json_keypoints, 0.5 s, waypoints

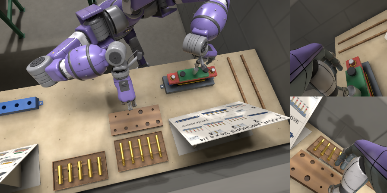R 452 -243 205, 0 0 -100, 94 -35 0, 46, tips 15 17 124, 24 77 125, 6 78 125, -10 41 66. L 494 135 200, 0 0 -100, -13 -99 0, 40, tips 15 -19 125, 23 -74 126, 6 -74 125, -10 -40 66. Base. Camera 657 -340 920, -23 21 -95, 56 82 4
{"right": {"points": [451.7, -243.2, 325.1, 421.0, -231.9, 205.1, 482.8, -254.6, 205.2], "thumb": [15.1, 16.7, 124.2], "index": [24.1, 77.3, 125.3], "middle": [6.3, 77.7, 125.3], "ring": [-9.9, 40.6, 65.8]}, "left": {"points": [493.9, 135.0, 320.3, 489.5, 105.5, 200.2, 497.6, 165.3, 200.3], "thumb": [15.3, -18.9, 124.6], "index": [23.3, -74.2, 125.6], "middle": [5.9, -74.2, 125.2], "ring": [-9.8, -40.2, 66.1]}, "base": [0.0, 0.0, 0.000]}

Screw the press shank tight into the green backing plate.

{"right": {"points": [451.7, -243.1, 324.9, 421.0, -231.7, 204.9, 482.7, -254.5, 205.0], "thumb": [15.2, 16.5, 124.2], "index": [24.0, 77.4, 125.3], "middle": [6.3, 77.8, 125.3], "ring": [-9.9, 40.7, 65.2]}, "left": {"points": [494.6, 115.5, 305.0, 497.4, 85.9, 185.0, 491.4, 145.7, 185.1], "thumb": [15.2, -19.1, 124.6], "middle": [6.0, -74.6, 125.2], "ring": [-9.8, -40.2, 66.2]}, "base": [0.0, 0.1, 0.000]}
